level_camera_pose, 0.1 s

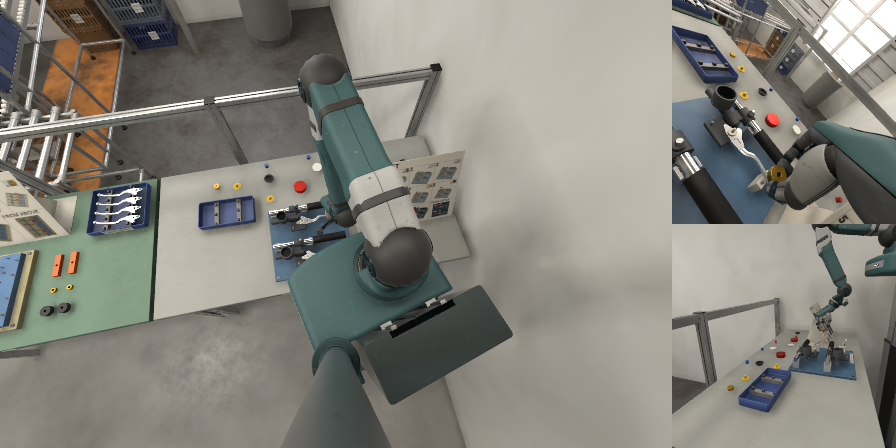R -25 908 401, 2 100 -3, -38 4 92, 11, tips 15 29 124, 15 64 125, 7 45 64. Base. Head -25 68. Camera 1069, 0 93 37, 100 0 0
R494727350502600497462504592011t500500500i500500500m500500500 B500500500 E500500

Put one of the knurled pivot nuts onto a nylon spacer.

R481726352502600496450505586000t501512497i502488496
